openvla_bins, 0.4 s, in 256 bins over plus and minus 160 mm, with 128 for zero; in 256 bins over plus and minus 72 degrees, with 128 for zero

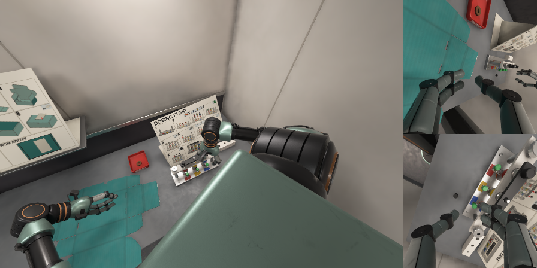R 36 132 748, -2 64 77, -86 -41 32, 38, tips 0 -28 146, 12 27 147, -12 27 147. L -383 283 643, 53 12 84, 56 -79 -25, 18, tips 0 18 146, 12 -17 146, -12 -17 147. Base. Head -50 50. Camera 816, 0 -64 -77

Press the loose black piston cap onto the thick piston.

159 177 156 129 102 94 78 128 128 128 128 128 128 128 128 128 128 128 128 128 128 128 37 128 128 128 128 128 128 128 128 128 128 128 128 128 128
